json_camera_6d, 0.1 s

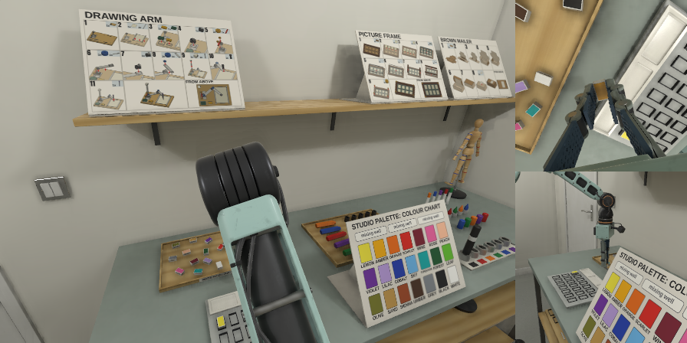R -58 310 752, 0 92 39, 89 17 -41, 18. Base. Camera 667, 0 -92 -39
{"arm": {"position": [-0.058, 0.310, 0.752], "rotation": [0.449, -0.352, 0.821, 0.894, 0.174, -0.414], "gripper": 0.018}, "base": [0.000, 0.000, 0.000]}

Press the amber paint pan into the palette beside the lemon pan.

{"arm": {"position": [-0.060, 0.318, 0.729], "rotation": [0.311, -0.369, 0.876, 0.951, 0.119, -0.287], "gripper": 0.008}, "base": [0.000, 0.000, 0.000]}
